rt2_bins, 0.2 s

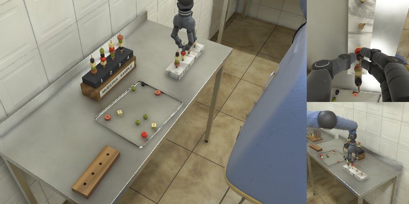R 696 -522 132, -2 -2 -100, -100 -7 2, 6, tips 0 -14 177, 15 14 178, -15 15 178. Base. Camera 46 667 1070, 41 -58 -71, -82 -58 0

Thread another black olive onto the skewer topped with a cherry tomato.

0 128 128 123 128 128 128 255 128 128 128 128 128 128 128 129 129 128 128 128
